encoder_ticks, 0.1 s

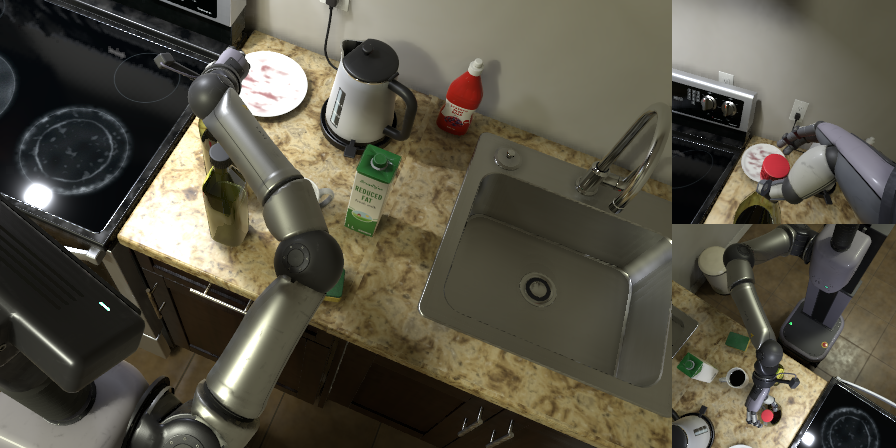R joints 121 15 72 77 -102 -49 99, 632 102 1235, 25 53 -81, 96 -26 13, 47, tips 13 10 104, 20 69 106, 5 68 105, -8 34 56. Torso joints 844. Camera -13 -303 2091, 47 10 -88, 38 -92 9
3422,2222,2870,2928,892,1491,3174,47,13,10,104,20,69,106,5,68,105,-8,34,56,844

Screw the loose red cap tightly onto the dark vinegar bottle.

3420,2218,2870,2923,892,1492,3174,36,13,16,104,20,64,106,5,63,105,-9,34,56,844
